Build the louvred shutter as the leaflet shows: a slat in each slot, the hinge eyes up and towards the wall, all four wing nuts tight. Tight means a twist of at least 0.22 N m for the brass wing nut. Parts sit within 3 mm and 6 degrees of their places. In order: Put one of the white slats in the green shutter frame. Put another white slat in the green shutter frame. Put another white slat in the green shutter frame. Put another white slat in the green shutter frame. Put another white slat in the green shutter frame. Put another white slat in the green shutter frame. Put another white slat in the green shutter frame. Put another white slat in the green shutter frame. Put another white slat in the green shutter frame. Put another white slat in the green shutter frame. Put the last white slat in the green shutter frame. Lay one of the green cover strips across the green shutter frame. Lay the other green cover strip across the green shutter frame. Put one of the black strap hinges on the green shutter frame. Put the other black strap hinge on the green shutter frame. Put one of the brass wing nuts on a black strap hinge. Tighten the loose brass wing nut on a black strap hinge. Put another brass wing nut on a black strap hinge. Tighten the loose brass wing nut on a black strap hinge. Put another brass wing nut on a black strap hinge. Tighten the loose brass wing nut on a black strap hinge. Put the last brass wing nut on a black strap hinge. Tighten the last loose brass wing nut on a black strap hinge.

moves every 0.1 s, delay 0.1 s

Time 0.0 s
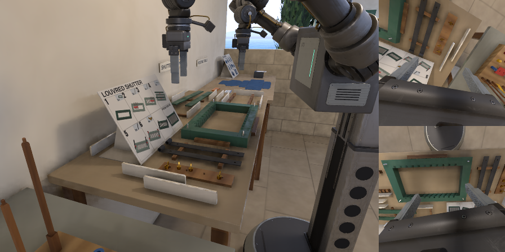C522 R560539515500600500484500401110e569468576 L495535420500600500484500401110e544464383

hold
R500498500 L500498500
R500494500e500494500 L500494500e500494500
R500488500e500488500 L500488500e500488500
R501482500e500482500 L501482500e500482499
R501477500e501478500 L501477500e500479500
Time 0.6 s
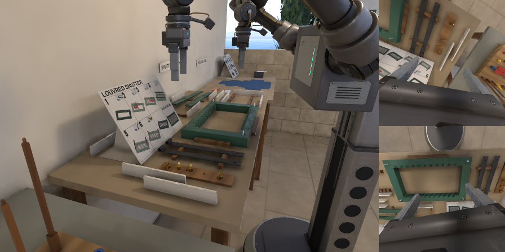C522 R560537515500600500484500401110e569466576 L495532420500600500484500401110e545461383

R500472500e502474500 L501472500e501475502
R500474500e501476500 L500474500e501475502
R500477500e500478500 L500477500e500477500
R500477500e500477500 L500477500e500477500
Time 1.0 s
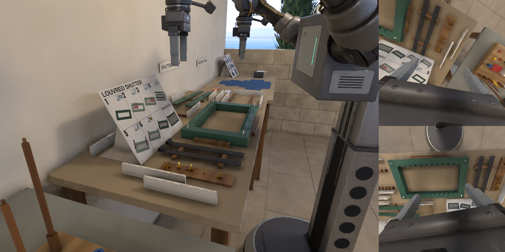C522 R560527515500600500484500401110e569456576 L495522420500600500484500401110e545452383

R500477500e500477500 L500477500e500477500
R500478500e500478500 L500478500e500478500
R501478500e500478500 L500478500e500478500
R500477500e500477500 L500477500e500478500
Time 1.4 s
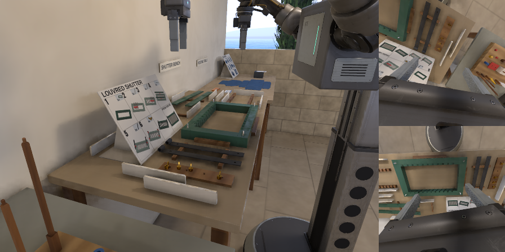C522 R560518515500600500484500401110e569447576 L495513420500600500484500401110e545443383

R500477500e500477500 L500477500e500477500
R500478500e500478500 L500478500e500478500
R501479500e500479500 L500478500e500478500
R500479500e500479500 L501479500e500479500
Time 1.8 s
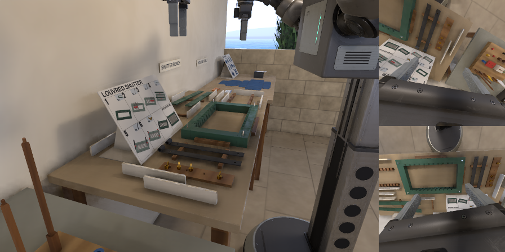C522 R560508515500600500484500401110e570438576 L495504420500600500484500401110e545434383

R500480500e499480500 L501480500e500479499
R500479500e499479500 L500479500e500479499
R501478500e500478500 L500478500e500478500
R500479500e500478500 L500479500e499479500
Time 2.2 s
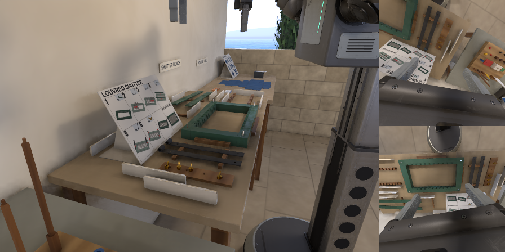C522 R560500515500600500484500401110e569429576 L495495420500600500484500401110e545425383

R500483500e498481500 L500483500e498481498
R500489500e497487500 L500489500e498486498
hold
L500499500
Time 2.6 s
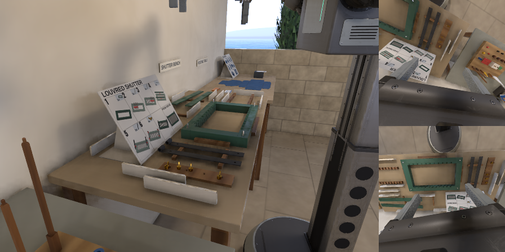C522 R560493515500600500484500401110e569422576 L495488420500600500484500401110e544418383

hold
hold
hold
R500501501500501500500
